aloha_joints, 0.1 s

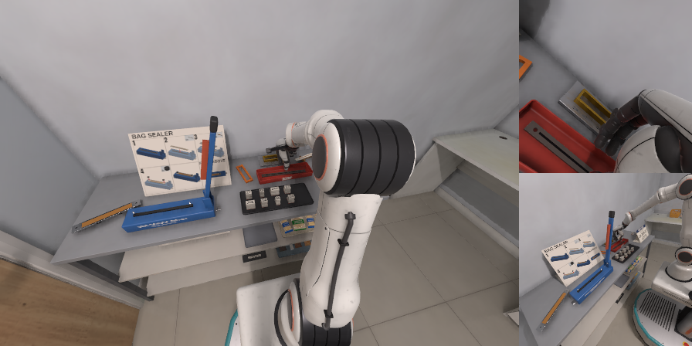R joints 13 13 109 -3 23 -23, 668 -129 880, 0 -15 -99, 100 -2 0, 32, tips 22 40 177, 34 93 178, 9 93 178, -14 57 93, -30 55 84. Torso joints 402. Base. Camera 22 139 1473, 71 -15 -69, -20 -98 0
[0.230, 0.229, 1.905, -0.059, 0.399, -0.398, 0.24, 0.022, 0.040, 0.177, 0.034, 0.093, 0.178, 0.009, 0.093, 0.178, -0.014, 0.057, 0.093, -0.030, 0.055, 0.084, 0.402, 0.000, 0.000, 0.000]

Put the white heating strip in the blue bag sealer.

[0.265, 0.212, 1.864, 0.024, 0.468, -0.541, 0.23, 0.022, 0.040, 0.177, 0.034, 0.092, 0.178, 0.009, 0.093, 0.178, -0.014, 0.057, 0.093, -0.030, 0.055, 0.084, 0.402, 0.000, 0.000, 0.000]
